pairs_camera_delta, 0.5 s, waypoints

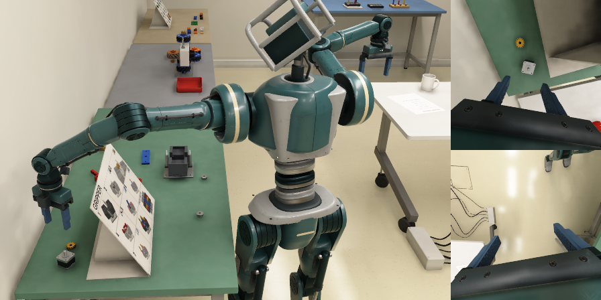R 611 -313 2013, -1 89 46, -94 14 -30, 110. L -507 217 1474, -1 89 46, 90 21 -38, 63. Base. Camera 1046, 1 -89 -46

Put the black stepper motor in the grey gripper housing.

R: position x=+0 y=+0 z=+0 | L: position x=+6 y=+114 z=+57 rotation rx=+0.2 ry=-0.1 rz=+0.3 | base forward=+0 left=+0 turn_left=+0.0
